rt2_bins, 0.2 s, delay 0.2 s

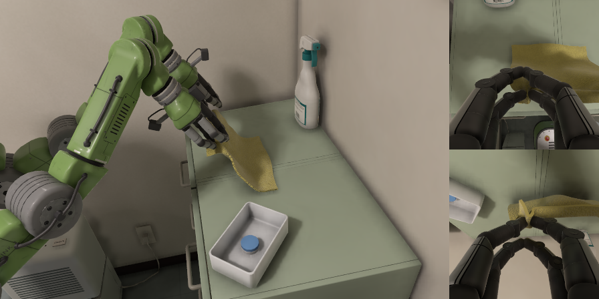R 615 168 116, 53 -2 -85, 5 100 0, 0, tips 18 -1 146, 18 15 146, -18 4 147, -18 -5 147. L 622 329 115, 52 -2 -85, -5 -100 0, 0, tips 18 3 147, 18 -6 148, -18 -3 144, -18 13 146. Camera 583 -473 556, 6 80 -59, 98 -15 -11

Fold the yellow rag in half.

0 134 128 150 127 122 127 254 128 128 128 128 128 128 128 128 128 128 128 128 134 127 151 128 120 128 255 128 128 128 128 128 128 128 128 128 128 128 128
